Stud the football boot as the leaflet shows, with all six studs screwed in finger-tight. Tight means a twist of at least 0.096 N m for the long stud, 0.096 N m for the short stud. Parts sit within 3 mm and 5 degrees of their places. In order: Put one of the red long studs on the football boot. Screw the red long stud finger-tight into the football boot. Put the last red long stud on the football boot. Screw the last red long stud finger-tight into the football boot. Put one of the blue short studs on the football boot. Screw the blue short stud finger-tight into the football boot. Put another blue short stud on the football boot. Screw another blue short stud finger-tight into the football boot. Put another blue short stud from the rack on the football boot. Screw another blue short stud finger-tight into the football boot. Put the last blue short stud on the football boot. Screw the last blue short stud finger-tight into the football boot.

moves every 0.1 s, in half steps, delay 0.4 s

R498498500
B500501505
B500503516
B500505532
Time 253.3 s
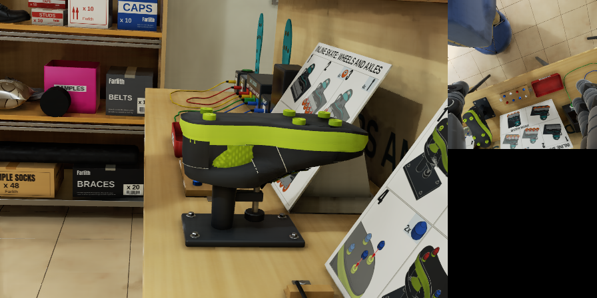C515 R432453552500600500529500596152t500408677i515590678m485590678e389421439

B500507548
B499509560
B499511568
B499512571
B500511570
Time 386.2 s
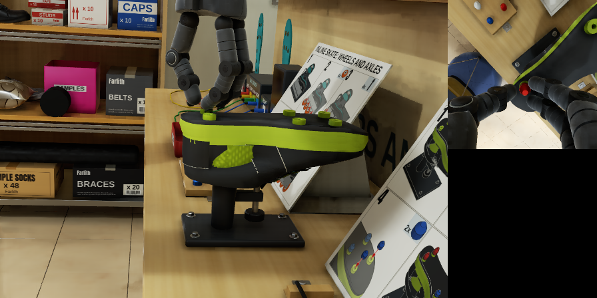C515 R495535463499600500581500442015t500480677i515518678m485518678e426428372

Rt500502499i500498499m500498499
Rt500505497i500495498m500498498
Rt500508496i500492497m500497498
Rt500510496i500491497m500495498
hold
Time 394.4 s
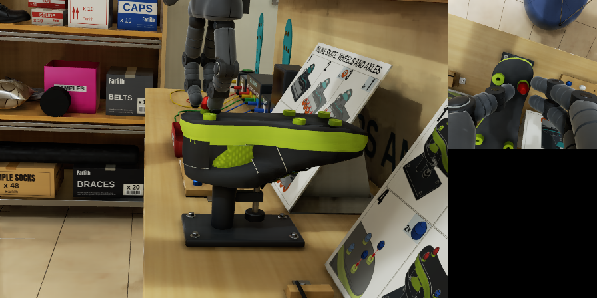C515 R496536462500600500461500592022t500477677i515522678m485521678e441438365

R498498504500466500500
R497498505500472500500
R496498504500480500500
R496498503500486500500
R496498503500492500500
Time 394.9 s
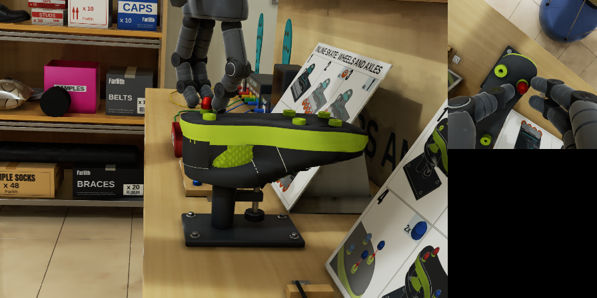C515 R496536463499600500432500574022t500477677i515521678m485521678e440437366

hold
hold
Rt500502500i500498500m500499500
R500498500t500505500i500494500m500495500
hold
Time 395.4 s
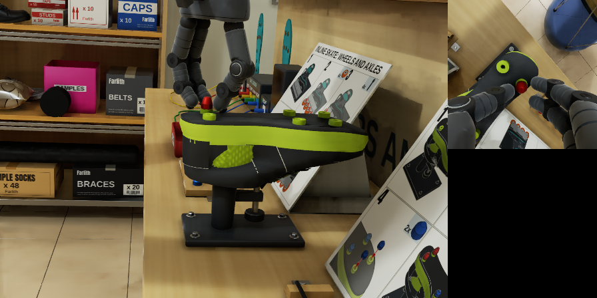C515 R496536464499600500422500563022t500477677i515522678m485521678e439436367

Rt500505500i500494500m500495500
Rt500501500i500494500m500495500
Ri500499500m500495500
Rm500495500
Rm500495500
Rt500500499m500495500
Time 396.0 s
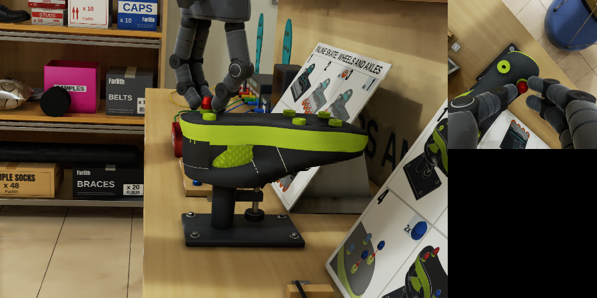C515 R496536463499600500423500563012t500482677i515516679m485516678e440436367

R499498502500504500500t500503499i500496499m500499500
R499498502500508500500t500509497i500492497m500496498
R498498504500510500500t500514495i500488496m500493496
R498496504498510499500t500514494i500487495m500492496
R498496504498512499500t500514494i500487495m500494497
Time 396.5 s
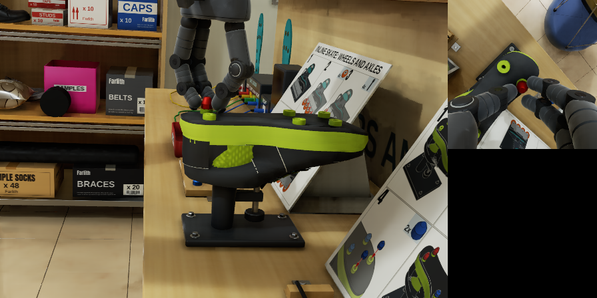C515 R496536463499600500423500563009t500481677i515516679m485509678e440436367

R498496504501512498500i500486495
R498496504501510498500
R498496504500510500500t500513495
R498496504500510500500m500499500
R496496503500510500500
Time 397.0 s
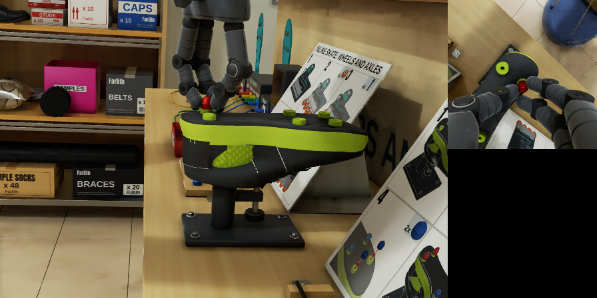C515 R497536463499600499429500571001t500484676i515515678m485501674e440437367

R497496501500512500500
R499496502500512500500
R496496503500508500500
R496498503500506500500
R497498501500500500500
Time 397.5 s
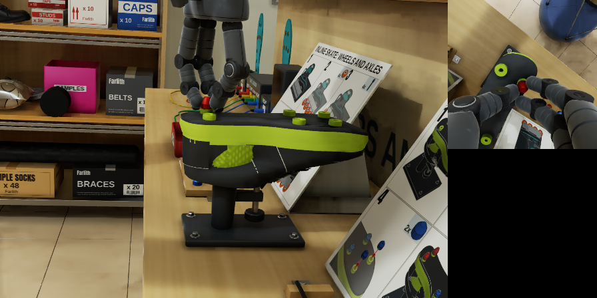C515 R497536463500600500436500577000t500484676i515514679m485500674e441437366

hold
hold
hold
hold
hold
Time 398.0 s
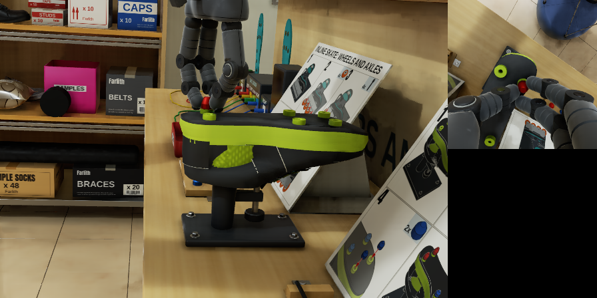C515 R497536463499600500439500579000t500485676i515515679m485500674e442438366

hold
Rt500512495i500485494
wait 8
R497498501500504500500
R499498502500506500500
R499498502500508500500
R497498501500508500500
R497498501498508499500
R499498502498506499500
R499496502500506500500
hold
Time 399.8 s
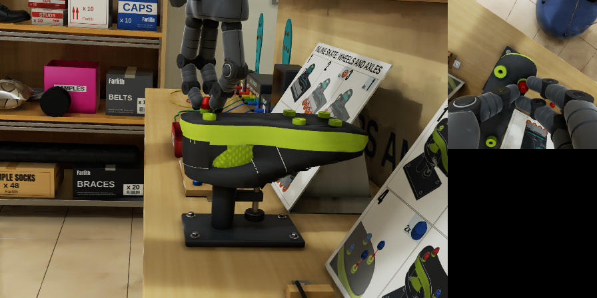C515 R497536463499600500442500581000t500485676i515515679m485500674e442438366

hold
R498498504500504500500
hold
hold
R498498504501504498500
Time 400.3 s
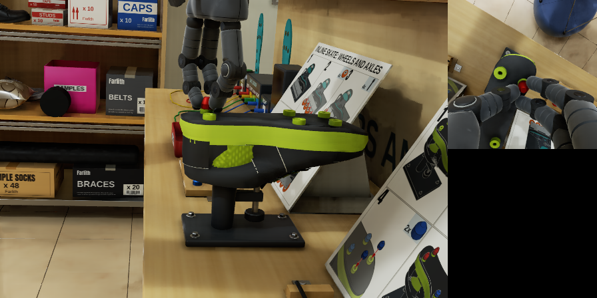C515 R497536463499600500446500584000t500485676i515515679m485500674e442439366

R499498502501508498500
hold
R498498504500498500500t500510496i500485493
hold
hold
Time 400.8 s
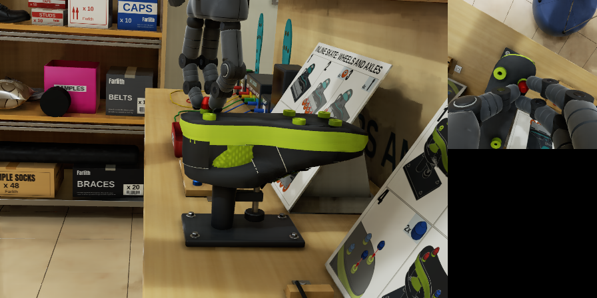C515 R497536463499600500448500585000t500485676i515515679m485500674e442439365

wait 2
Rt500507497i500490496
Rt500502499i500498499
Rt500499500i500501500m500501500
Rt500498500i500502500m500503500
R497498501t500496500i500503500m500504500
Rt500494500i500505500m500509501
Rt500490500i500507499m500516503
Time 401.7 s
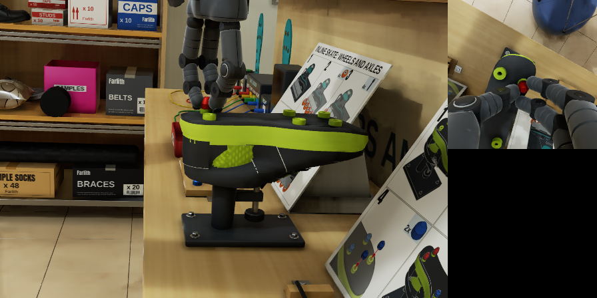C515 R497536463499600500448500585000t500485676i515515679m485500674e443439365

Rt500495500i500505499m500516503
Ri500502499m500512502
Rm500507502
R496496503i500499500
R497492501m500502501
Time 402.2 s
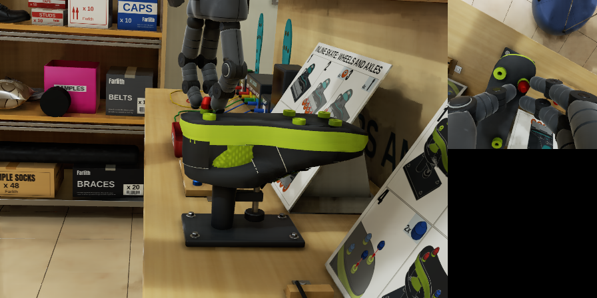C515 R497536463499600500448500586015t500478676i515521679m485509675e443439365

R497486501
R496478503m500501500
R496472503
R496470503
R497474501
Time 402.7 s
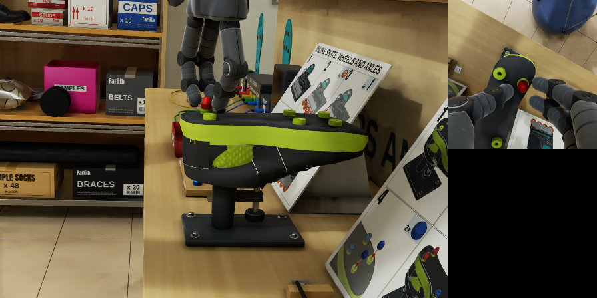C515 R497535463499600500448500586024t500476676i515523678m485522678e442439365

R497484501
hold
hold
R501496503500492500500
R500494504500482500500e495494506
